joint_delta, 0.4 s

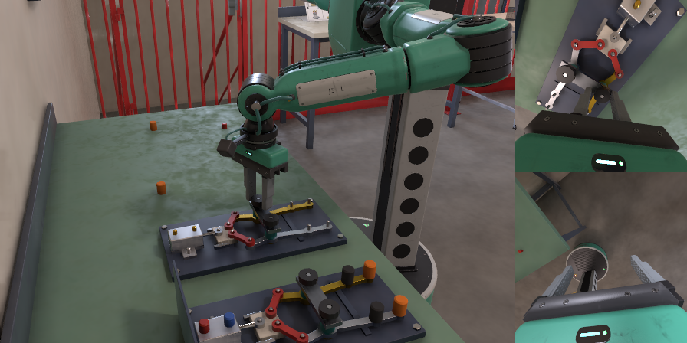R joints 94 64 -67 119 -74 112 -116, 455 -321 1144, -1 0 -100, -9 -100 0, 110. L joints 41 96 -53 103 92 -77 -133, 424 616 925, 0 0 -100, 63 -78 0, 37. Torso joints 627. Base. Camera 472 1393 1397, -5 -88 -47, -100 6 0

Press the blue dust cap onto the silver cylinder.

R501499500499501501500500 L531504508529506463545500 T499 B500500500
